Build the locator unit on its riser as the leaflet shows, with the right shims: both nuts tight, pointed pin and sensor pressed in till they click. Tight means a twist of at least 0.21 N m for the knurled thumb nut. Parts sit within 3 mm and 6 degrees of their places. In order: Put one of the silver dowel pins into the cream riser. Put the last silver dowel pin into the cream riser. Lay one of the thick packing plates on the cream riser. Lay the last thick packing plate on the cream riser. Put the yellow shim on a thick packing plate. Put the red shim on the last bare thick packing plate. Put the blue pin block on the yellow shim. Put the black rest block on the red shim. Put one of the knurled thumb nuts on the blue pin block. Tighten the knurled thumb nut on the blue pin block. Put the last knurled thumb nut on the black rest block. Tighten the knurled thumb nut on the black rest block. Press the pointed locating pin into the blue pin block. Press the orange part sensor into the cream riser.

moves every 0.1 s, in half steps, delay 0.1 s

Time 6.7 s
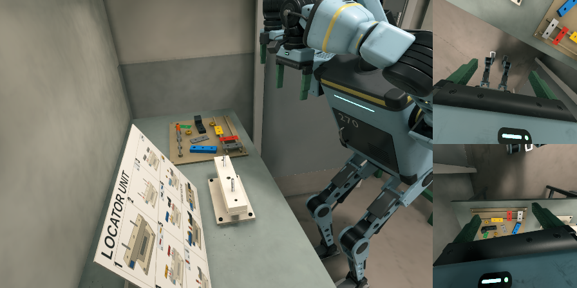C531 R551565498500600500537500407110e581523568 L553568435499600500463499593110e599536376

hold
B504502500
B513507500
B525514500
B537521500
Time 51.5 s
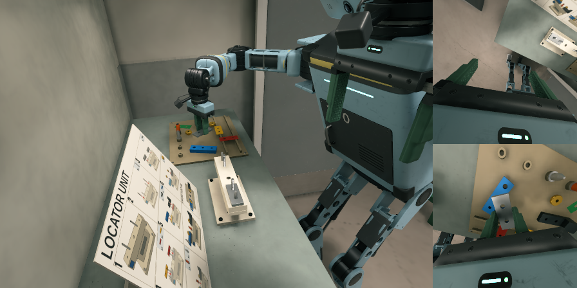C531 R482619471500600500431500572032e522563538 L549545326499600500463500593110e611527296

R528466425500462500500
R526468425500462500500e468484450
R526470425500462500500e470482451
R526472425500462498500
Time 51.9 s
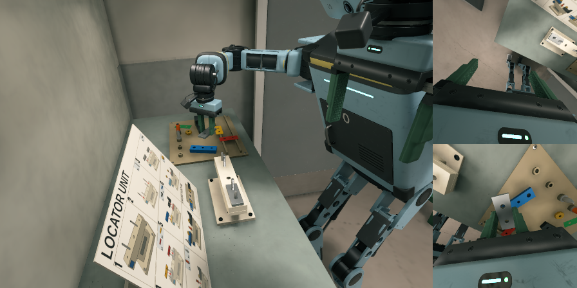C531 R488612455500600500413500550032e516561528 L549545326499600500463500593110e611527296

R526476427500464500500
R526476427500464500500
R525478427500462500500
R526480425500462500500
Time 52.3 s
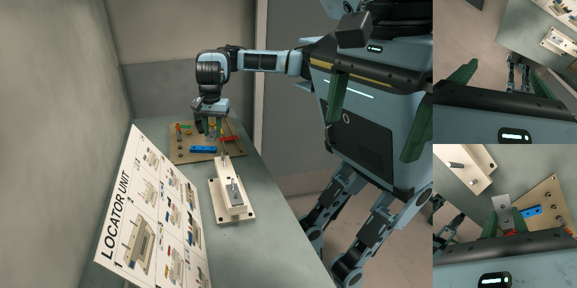C531 R493607439500600500403500524032e510559516 L549545326499600500463500593110e611527296

R526484425500462500500
R523488431500464500500
R523492437500468500500e491486445
R518498449498474500500e494490456
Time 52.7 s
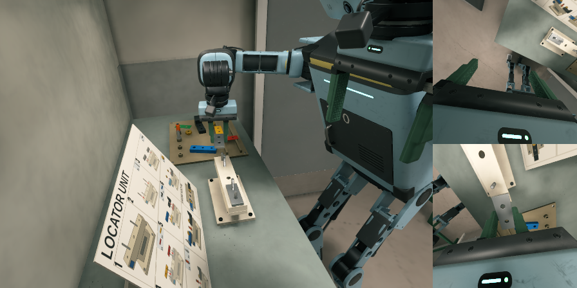C531 R499604424500600500400500496032e506557501 L549545326499600500463500593110e611527296

R514506461498480500500
R507516478500490498500
R502516492
R500512500
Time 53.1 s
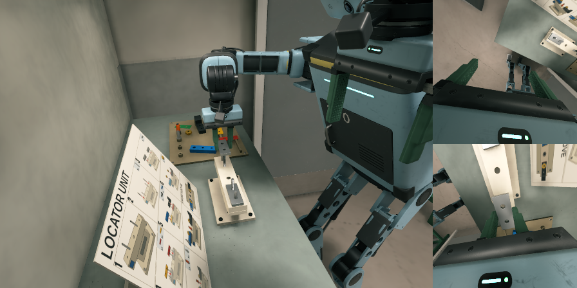C531 R501605417500600500401500484032e505557493 L549545326499600500463500593110e611527296

hold
hold
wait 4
R498502500
R498504500
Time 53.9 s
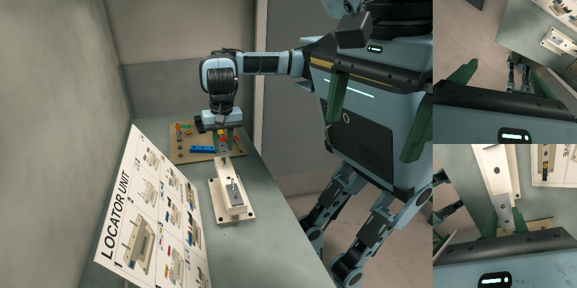C531 R501607417500600500401500485032e505558493 L549545326499600500463499593110e611527296

R498506500
R500506500
R500508500
R500510500
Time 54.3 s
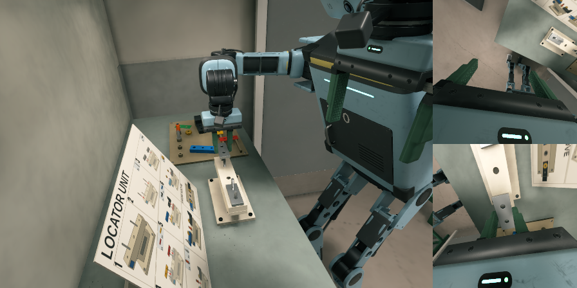C531 R501608417500600500401500485032e505558493 L549545326499600500463499593110e611527296

hold
hold
hold
R500506500
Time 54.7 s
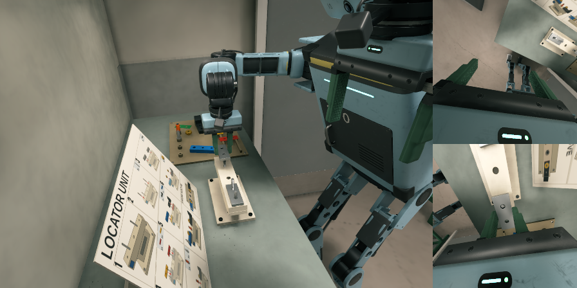C531 R501609417500600500401500485032e505559493 L549545326499600500463499593110e611527296

R500516500
R500524500
R500526500
R502528500
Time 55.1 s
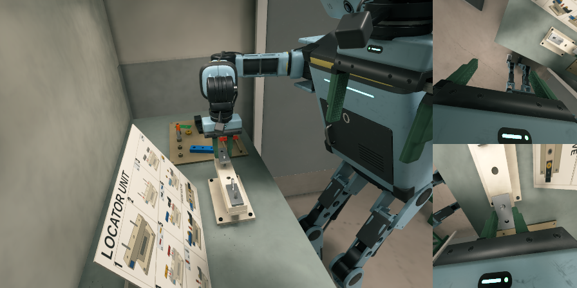C531 R501613417500600500401500485032e505561494 L549545326499600500463499593110e611527296

R500526500
R500522500
R500516500
R500508500
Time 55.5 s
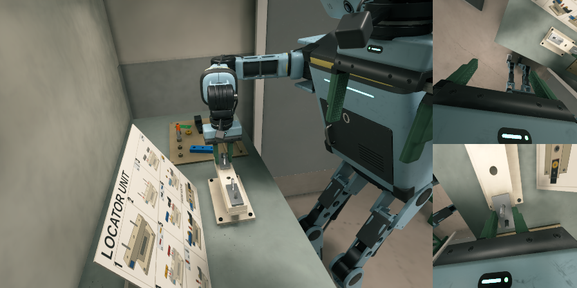C531 R501618417500600500401500485032e505564494 L549545326499600500463499593110e611527296

hold
hold
R500502500502500500511
hold
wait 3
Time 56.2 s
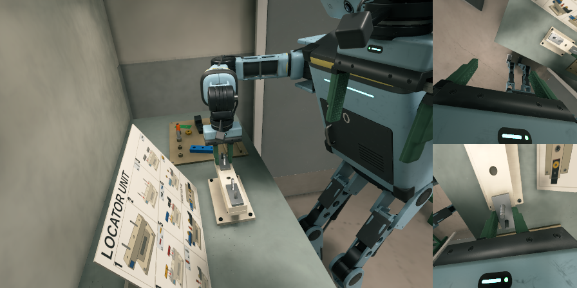C531 R501619417500600500401500485035e505564494 L549545326499600500463499593110e611527296

hold
hold
hold
R500482502
R500468510500500500506
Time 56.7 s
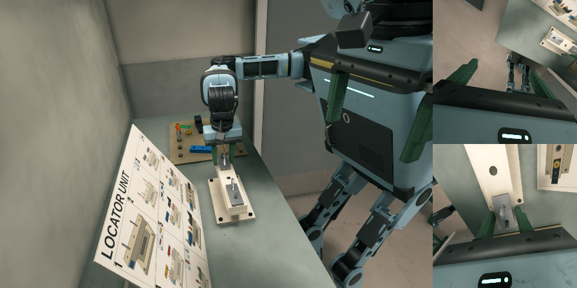C531 R501619417500600500401500485043e505564493 L549545326499600500463499593110e611527296

R498468534
R499482562
R496492586
R495500600
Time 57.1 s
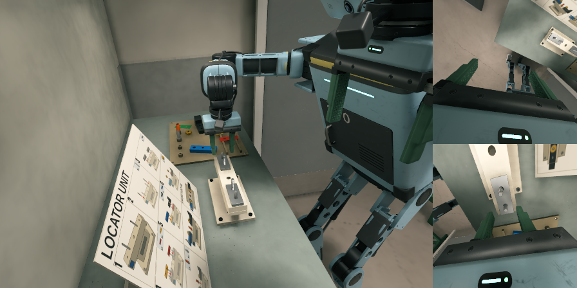C531 R501613426500600500401500484049e506562500 L549545326499600500463499593110e611527296

R497504604
R497506604500502500500
R495510606e547498598
R495512606e554498595
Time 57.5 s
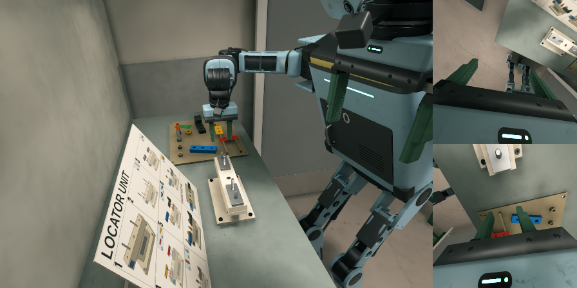C531 R499614449499600500401499485049e512562521 L549545326499600500463499593110e611527296

R497514604500500498500e558500587
R497516602500502498500
R495518602
R495520602
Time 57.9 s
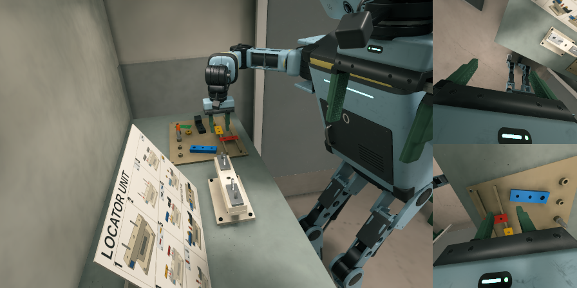C531 R498617471500600500401500486049e525562541 L549545326499600500463499593110e611527296

R495524604
R497528602
R498530594500502500500
R496532582
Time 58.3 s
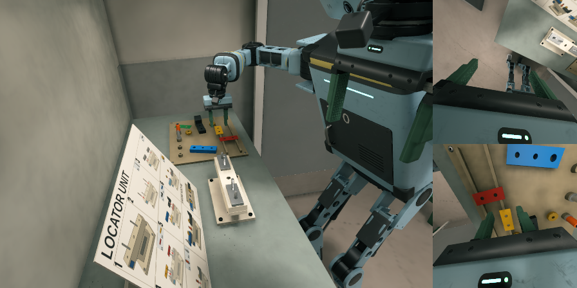C531 R497623493500600500401500486049e540563554 L549545326499600500463499593110e611527296

R497536560
R498536540
R499530520
R500522506
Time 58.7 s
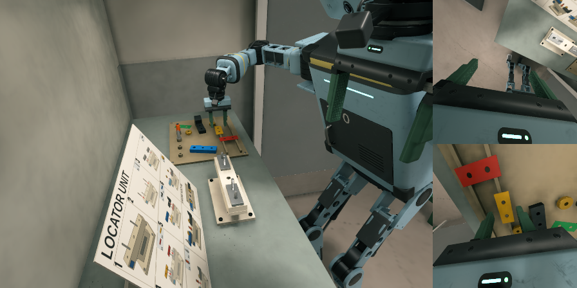C531 R497630505500600500401500487049e548563560 L549545326499600500463499593110e611527296

hold
R500504498
hold
hold
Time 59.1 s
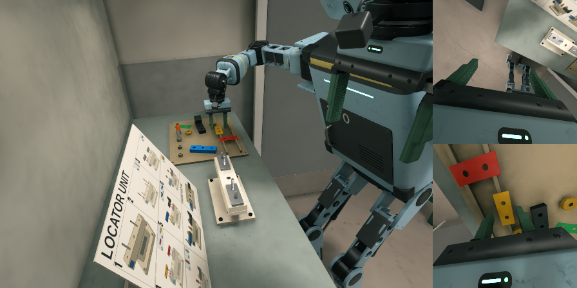C531 R497632505500600500401500487049e549563560 L549545326499600500463499593110e611527296

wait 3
R498506500
R498510500
R500512500
R500512500
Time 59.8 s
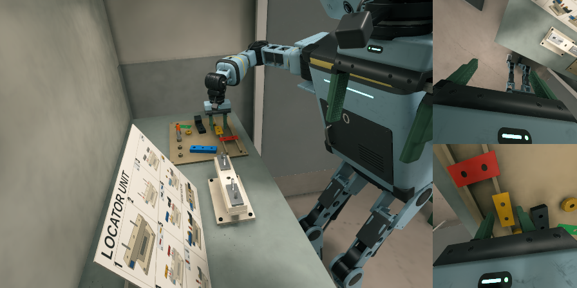C531 R496633504500600500401500487049e548563560 L549545326499600500463499593110e611527296

hold
hold
hold
R500500500500500500460
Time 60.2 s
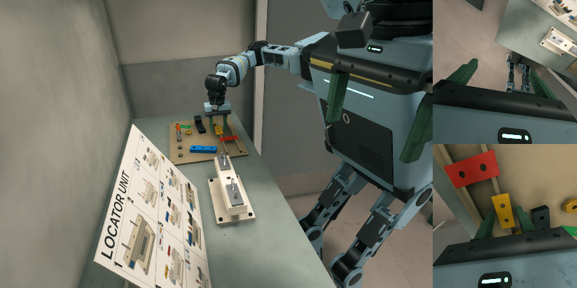C531 R496635504500600500401500487049e548564559 L549545326499600500463499593110e611527296

R500500500500500500460
R500500500500500500460
hold
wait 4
R500482496
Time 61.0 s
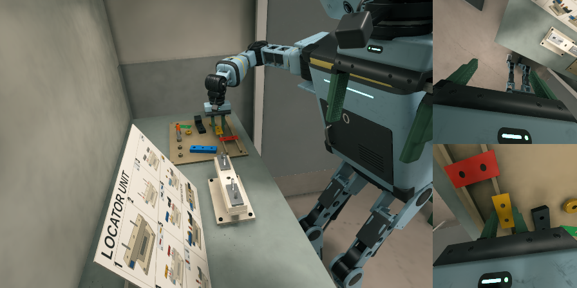C531 R496635504500600500401500487031e548564559 L549545326499600500463499593110e611527296

R502462490
R503450470
R504448448
R504450424
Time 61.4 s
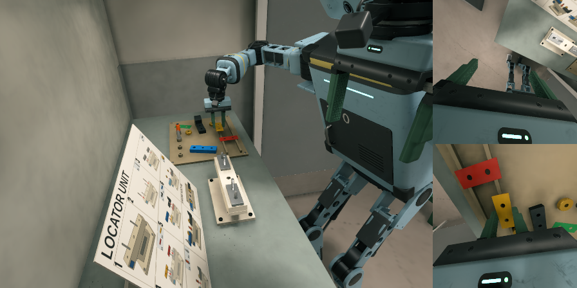C531 R497628502499600500401499487031e547563559 L549545326499600500463499593110e611527296

R506454408e438494459
R507458398
R507460396500498500500
R509468394
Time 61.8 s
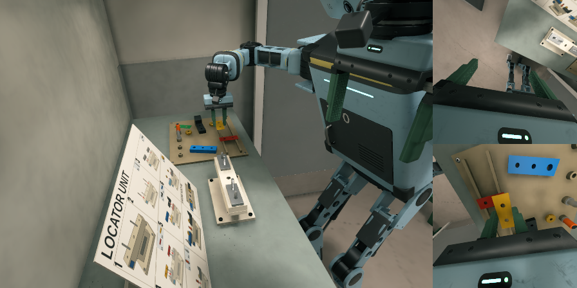C531 R498618483499600500401499487031e535562551 L549545326499600500463500593110e611527296

R509470394
R507472392e432488415
R507474394e438484411
R509478394e444486407
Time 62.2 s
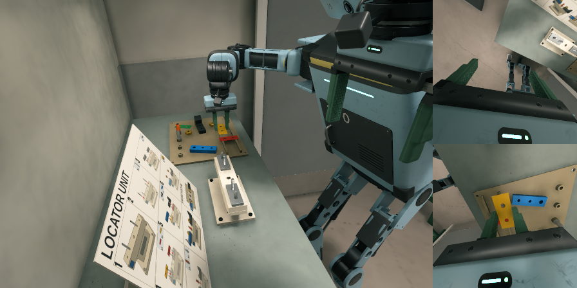C531 R500612460500600500401500486031e520561534 L549545326499600500463500593110e611527296

R509480392500498500500
R507480392500498502500
R509480390
R509482390
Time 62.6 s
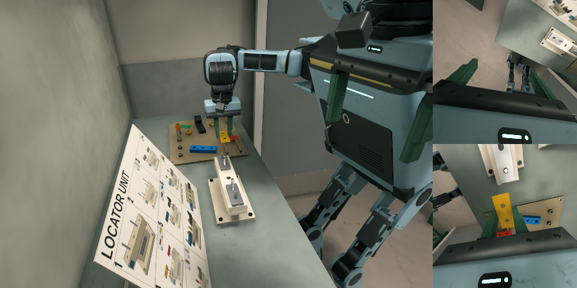C531 R502607437500600500401500485031e509559513 L549545326499600500463500593110e611527296

R509484392
R509486392e489484395
R509488392
R507490390500498502500
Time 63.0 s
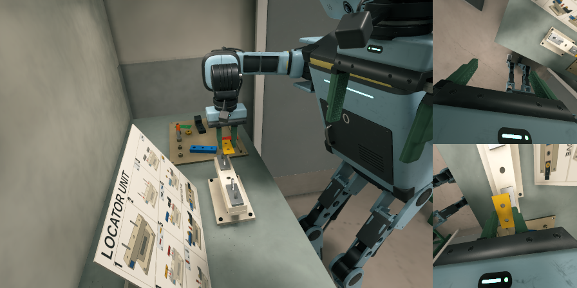C531 R504604414500600500401500485031e505556490 L549545326499600500463500593110e611527296

R507494390
R507496398
R508500406
R506508426
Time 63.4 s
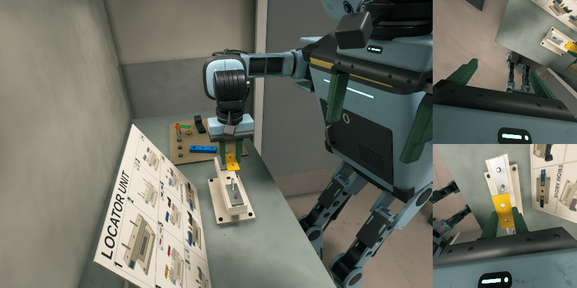C531 R506602391500600501401500485031e507554467 L549545326499600500463500593110e611527296

R503516446
R499520470
R500518490
R500512500
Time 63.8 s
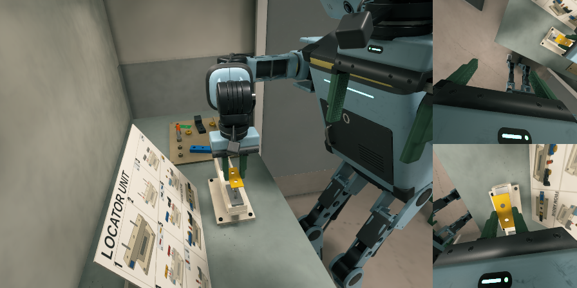C531 R508605378500600501401500484031e511556455 L549545326499600500463499593110e611527296

hold
R498502500
hold
hold
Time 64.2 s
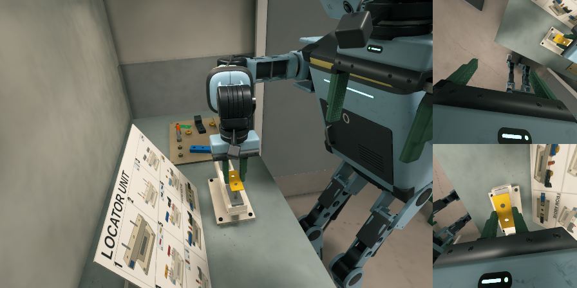C531 R507607378500600500401500485031e511556455 L549545326499600500463499593110e611527296

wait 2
R500502500
R500506502
R500510502
R500510500
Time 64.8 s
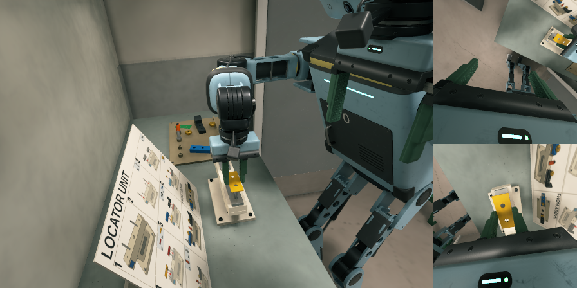C531 R507608379500600500401500484031e511557455 L549545326499600500463499593110e611527296

R500510500
R500508500
R500506500
hold
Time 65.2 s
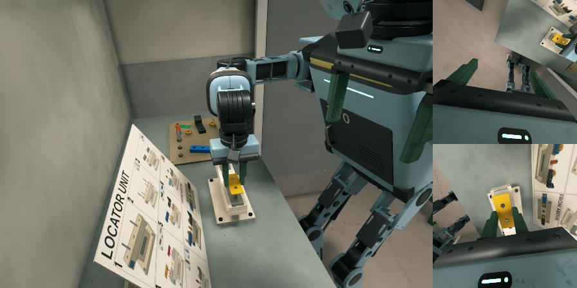C531 R507610379500600500401500485031e510558455 L549545326499600500463499593110e611527296

hold
hold
R500508500
R500520500
R500528500
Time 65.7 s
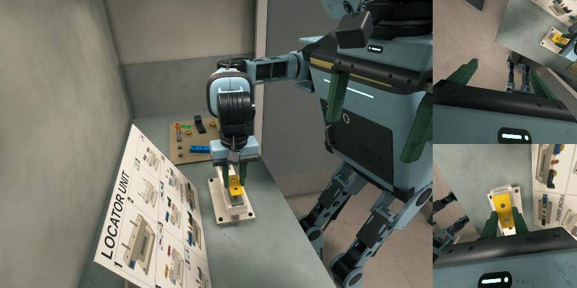C531 R507611379500600500401500485031e510558455 L549545326499600500463499593110e611527296

R500528500
R498524500
R498520500
R500510500
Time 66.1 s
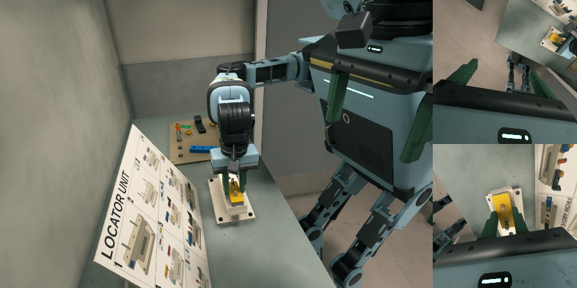C531 R507617378500600500401500485031e510562455 L549545326499600500463499593110e611527296

hold
hold
R500502500500498500500
hold
R500502500500500500500
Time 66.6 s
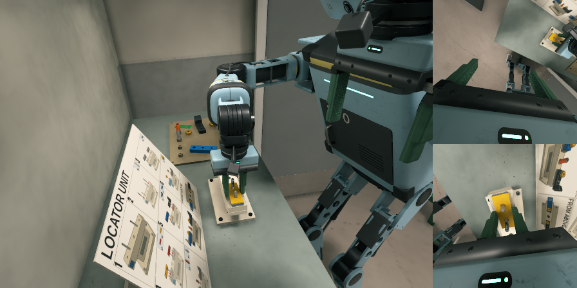C531 R507617378500600500401500484031e510562455 L549545326499600500463499593110e611527296

R500502500500500500511
hold
hold
hold
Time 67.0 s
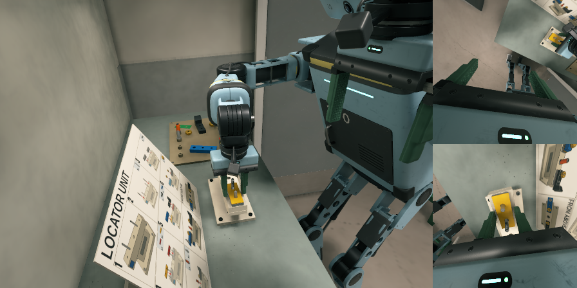C531 R507618379500600500401500484042e510562455 L549545326499600500463499593110e611527296

hold
hold
R500480500
R500460504500502500506
R501448524500510500500
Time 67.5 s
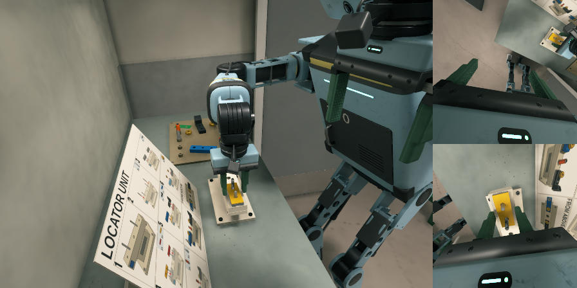C531 R507615378500600500401500484044e510562455 L549545326499600500463499593110e611527296

R502450546500520500500
R501458568500530500500
R500474582500534500500
R500488590500538500500
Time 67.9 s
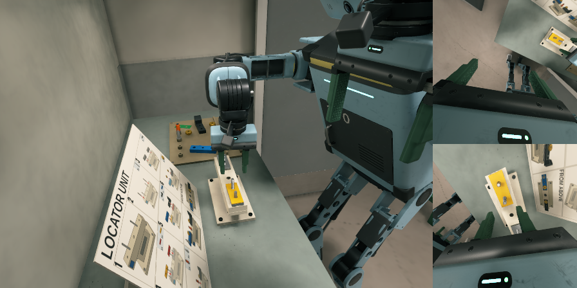C531 R507605390500600500400500501048e507557464 L549545326499600500463499593110e611527296

R500496592500540500500
R500502592500540498500e494496592
R500506590500538498500
R502510592500538500500
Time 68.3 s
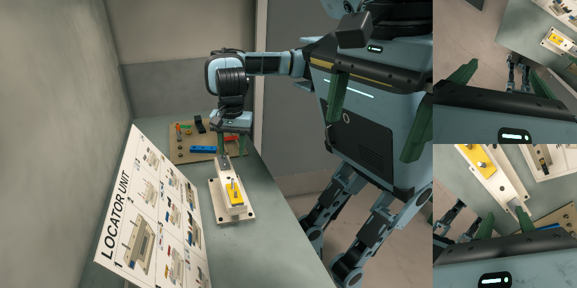C531 R507604409500600499404500529048e505556483 L549545326499600500463499593110e611527296

R502514592500538500500
R500514592500538500500
R500514590502538498500
R502518590502540498500
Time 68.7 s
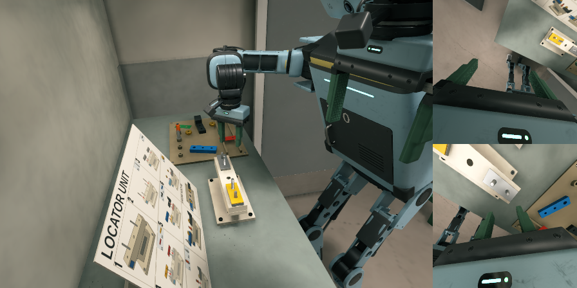C531 R507607429499600499417500555048e506557503 L549545326499600500463499593110e611527296

R502520590500538500500
R500524592500538500500
R500524590500538500500
R500526590500538500500
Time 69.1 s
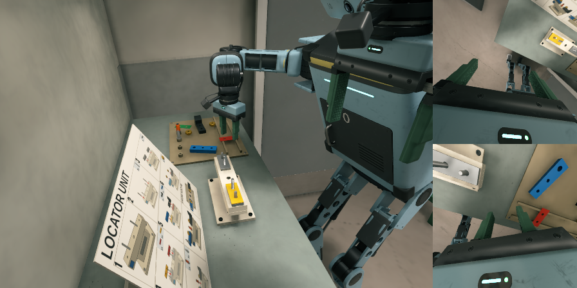C531 R507612449500600500436500577048e513560523 L549545326499600500463499593110e611527296

R500528590500538500500e554504579
R502532590500538498500e560504577
R502536590500538498500e563506569
R500540586500536500500
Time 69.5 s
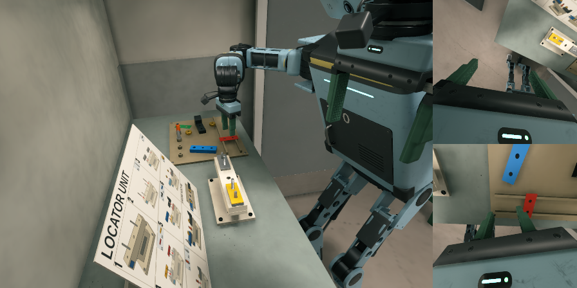C531 R507618468500600499460501592048e525562541 L549545326499600500463499593110e611527296

R500542576500532500500
R499542560502526500500
R500544540502518500500
R501536520
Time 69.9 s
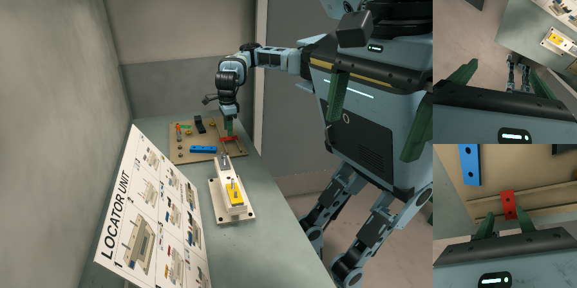C531 R507627483500600500482500598048e537564552 L549545326499600500463499593110e611527296

R500524508500502500500
R500512502
R498504500
hold
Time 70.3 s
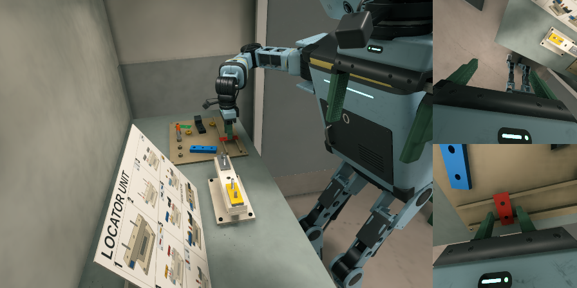C531 R507632485500600500484500599048e539565554 L549545326499600500463499593110e611527296

hold
R500500500
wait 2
R502508500500502500500
R502514500
R502516498
R500514498
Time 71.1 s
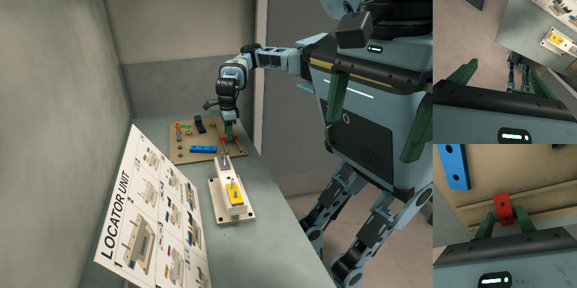C531 R507633485500600500484500599048e539565553 L549545326499600500463499593110e611527296

R500508500
hold
hold
R500500500500500500460
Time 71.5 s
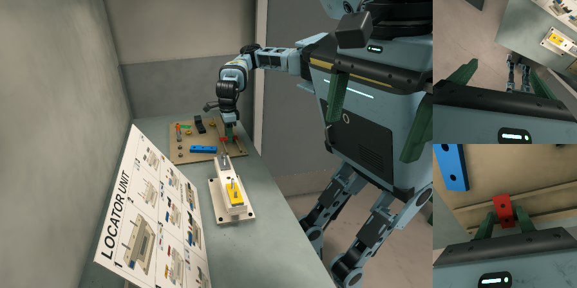C531 R507635484500600500484500599048e538566553 L549545326499600500463499593110e611527296

R500500500500500500460
R500500500500500500460
R500500500500500500469
hold
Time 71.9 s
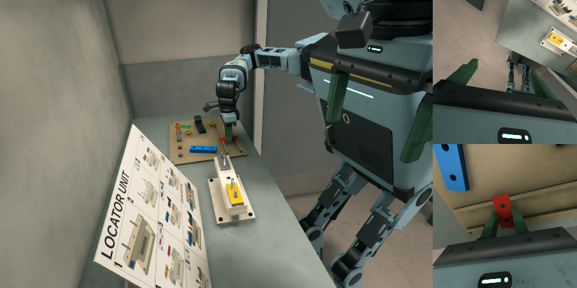C531 R507635484500600500484500599031e538566553 L549545326499600500463499593110e611527296

hold
R500482498500498500500
R498462494500494500500
R497452480500486500500
R498452464500478500500
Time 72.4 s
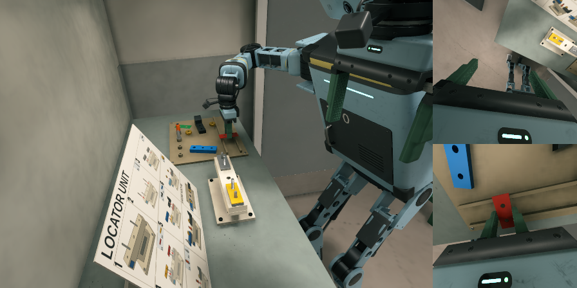C531 R507630484500600500481500598031e538565553 L549545326499600500463499593110e611527296

R494452452500470500500
R494458448500464500500
R495464444500462500500e454486456
R495468444500462500500
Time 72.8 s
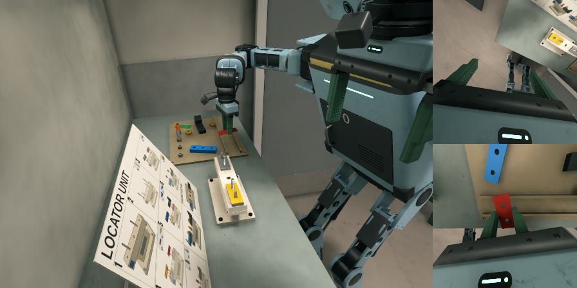C531 R506620473500600500459500591031e531564548 L549545326499600500463500593110e611527296

R493470444500464500500
R495472444500462500500
R495474444500462500500
R495476444500462500500
